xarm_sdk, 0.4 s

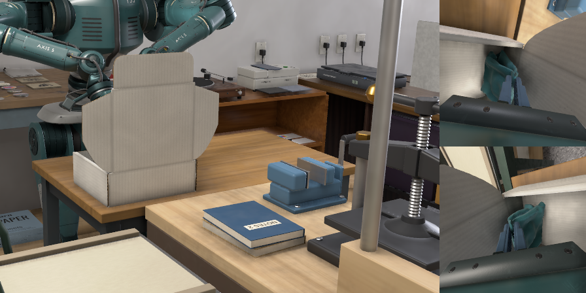R 563 -197 125, 59 8 -80, -80 3 -59, 7. L 564 -88 125, 59 -13 -80, 80 -3 60, 7. Base. Camera 1926 -918 561, -78 57 -27, 58 81 4
right.set_servo_cartesian([562.6, -196.8, 125.4, -143.4, 4.6, -88.6])
right.set_gripper_position(56)
left.set_servo_cartesian([563.7, -88.3, 125.3, 143.1, 4.8, 84.1])
left.set_gripper_position(57)
base.move(0.0, 0.0, 0.0)

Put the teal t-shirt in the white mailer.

right.set_servo_cartesian([543.3, -195.4, 106.9, -146.7, 4.8, -88.7])
right.set_gripper_position(54)
left.set_servo_cartesian([544.2, -87.7, 106.3, 146.2, 5.0, 84.3])
left.set_gripper_position(37)
base.move(0.0, -0.1, 0.0)
